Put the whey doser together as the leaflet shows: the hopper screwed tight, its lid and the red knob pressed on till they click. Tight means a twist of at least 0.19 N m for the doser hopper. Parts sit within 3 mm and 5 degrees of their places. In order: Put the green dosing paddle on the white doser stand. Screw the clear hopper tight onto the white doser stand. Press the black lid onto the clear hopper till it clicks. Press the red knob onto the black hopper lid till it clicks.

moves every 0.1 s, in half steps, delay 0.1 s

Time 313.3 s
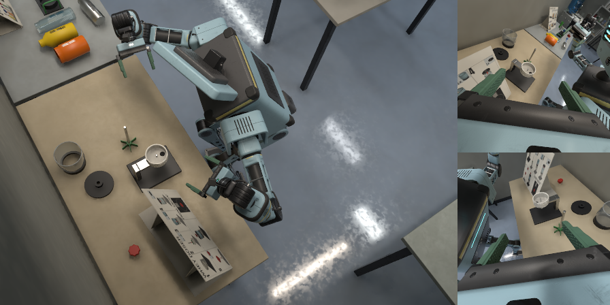C564 R448881511534555424409497458110e440917591 L510866400430545556552478583110e583910376

hold
R500496500 L500496500
R501484501e502482506 L501486501e497488500
R503470500e506464510 L503470500e497476500
R503458500e508450512 L503458500e497462500
R500450500e507444507 L501450501e500452500
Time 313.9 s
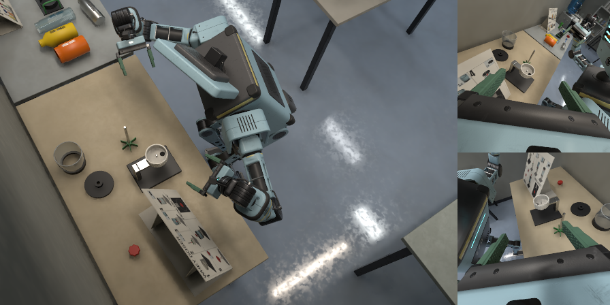C564 R449876511534555424410497458110e441913592 L511862400430544556552478583110e583907376

R499440501499500501500e504438504 L500442500499500501500e500444500
R500448500e504446502 L500448500e500450500
R500454500e504450502 L500452500e503454500
R500460500e505456503 L500460500e503460500
R500460500e505456503 L500460500e503460500
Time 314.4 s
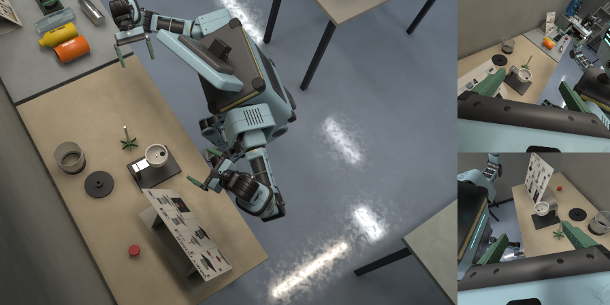C564 R449862511534554423410496457110e442898594 L511848400430544556552479583110e583894376

R500462500e505458503 L500462500e503462500
R500464500e505460503 L500464500e503464500
R500466500e505460503 L500466500e503466500
R500468500e507462502 L500466500e504466502
R500462500e508456503 L500462500e504460502
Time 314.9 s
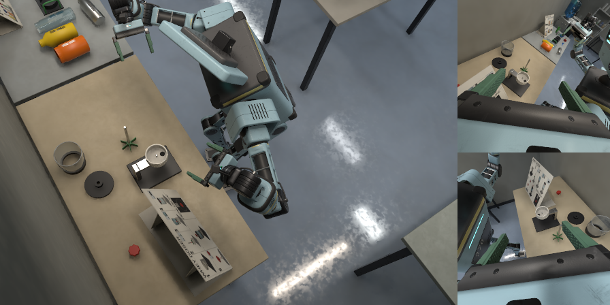C564 R449852511534554423410497458110e444887595 L511838400430544556552479583110e584883376

R500464500e511456506 L499464499e501462501
R497478500501500499500e511466509 L497474500501500499500e500474503
Re508482506 L496490498
R497502500 L496502498
hold
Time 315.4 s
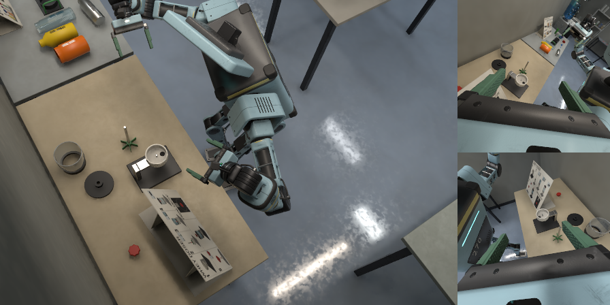C564 R448847511534555424410497457110e446878596 L510832399430544556552478583110e584875376

hold
hold
R498516486501510499494
R492538470504522499482
R488558457507534499500
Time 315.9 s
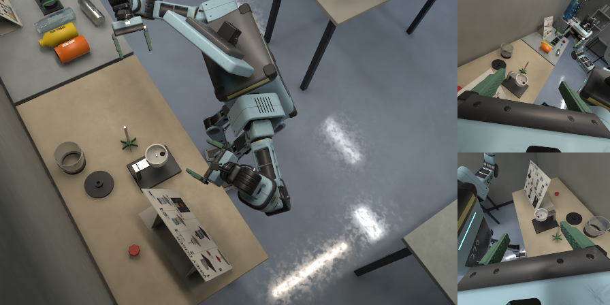C564 R448849509531555423407498462097e446879596 L510832400430544556552478583110e584876376

R486570445509542498485
R483584435509548498500
R480588432510552496485
R480592429510554496500
R480590429510554499492
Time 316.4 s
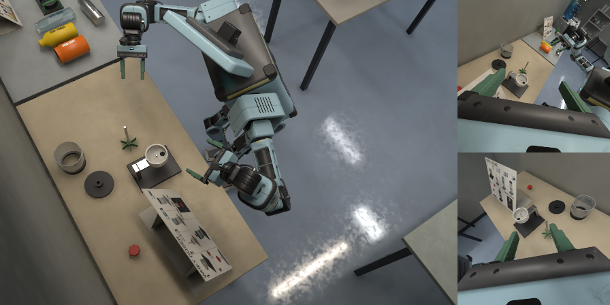C564 R443870493499562422400502503063e447885597 L510832400430545556552478583110e584876376

R480592432510554499500
R483594435510552496500
R484594442510548496500
R486590448509544498500
R490578458507538499500
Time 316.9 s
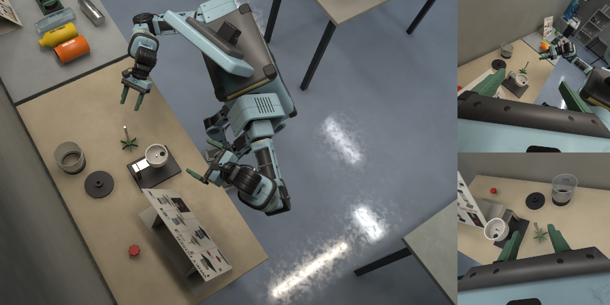C564 R438895476467569436412502548056e446891581 L510832399430545556552478583110e584875376

R492566467506530500500
R493552474506524500500
R494538481504518499500
R496520490
hold
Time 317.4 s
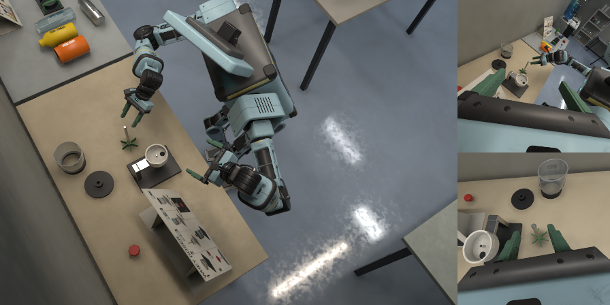C564 R436910468454572448426501567056e449897568 L510832399430545556552478583110e584875376

hold
hold
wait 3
R495520494500502500493
R488544487500502500484
R481562479
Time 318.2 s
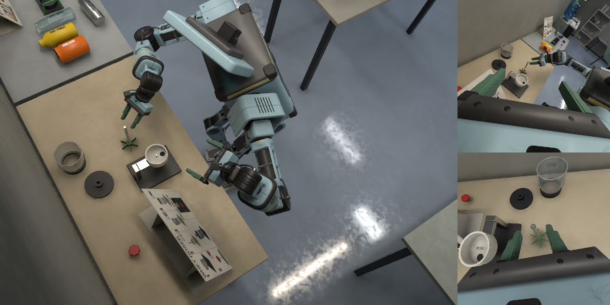C564 R435913467454572449426500568042e449898568 L510832400430544556552478583110e584875376

R479568476500500503494
R480566478
R483560483500500500497
R487544488
R492530491
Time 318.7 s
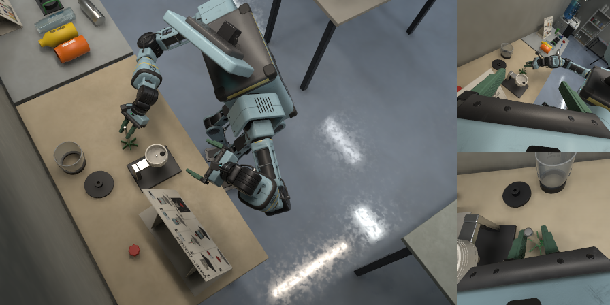C564 R430930462453572449426500568031e453906566 L510832400430544556552478583110e584875376

R498516494
hold
hold
R499498501500500500470
hold
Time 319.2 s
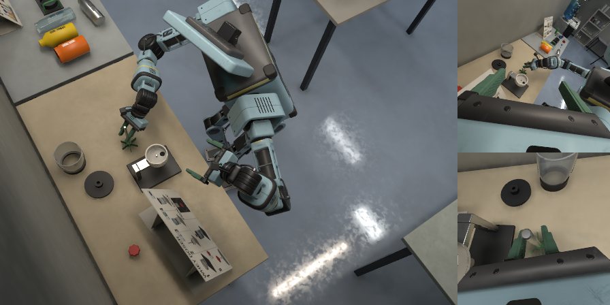C564 R430933461453572449426500568028e454907565 L510832400430544556552478583110e584875376

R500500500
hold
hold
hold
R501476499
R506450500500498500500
